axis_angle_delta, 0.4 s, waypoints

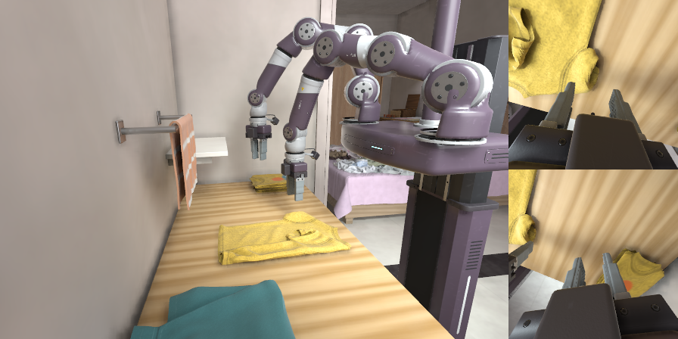R 395 -329 979, -1 1 -100, 63 -77 -1, 30. L 296 -170 869, -1 1 -100, 14 -99 -1, 54. Base. Camera 567 709 1212, -14 -95 -26, -99 15 -3

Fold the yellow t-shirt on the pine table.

right position: 0.0 0.0 0.0
left position: -0.6 -0.5 -6.8; rotation: -0.31 -0.50 -0.81 0.6
base: 0.0 0.0 0.0
